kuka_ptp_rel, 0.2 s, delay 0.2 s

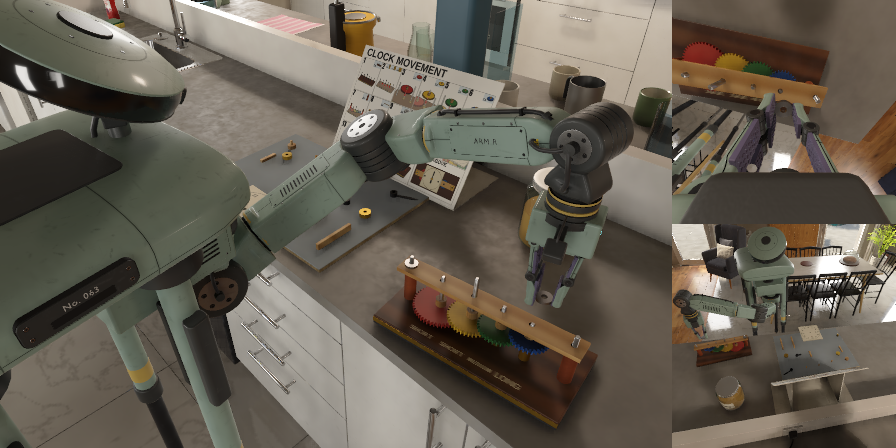R joints 21 117 77 73 -114 -109 -110, 476 -478 179, -1 1 -100, 16 -99 -1, 21. Torso joints 615. Base. Camera -116 -616 719, 59 54 -60, 65 -76 -5

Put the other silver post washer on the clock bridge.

PTP_REL {A1 2.21, A2 -1.30, A3 0.88, A4 -2.08, A5 1.89, A6 0.79, A7 3.26}
GRIP(12.3)
